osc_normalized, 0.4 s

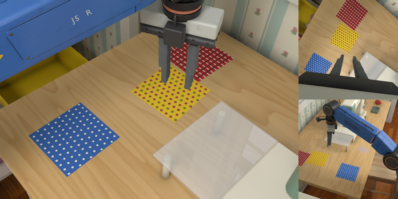R 60 -930 135, 2 -8 -100, -90 -44 2, 37. Camera -257 -545 615, 48 -47 -74, -68 -73 2

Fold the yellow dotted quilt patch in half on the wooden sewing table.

[0.023, -0.263, -0.251, -0.026, -0.022, -0.434, 0.43]
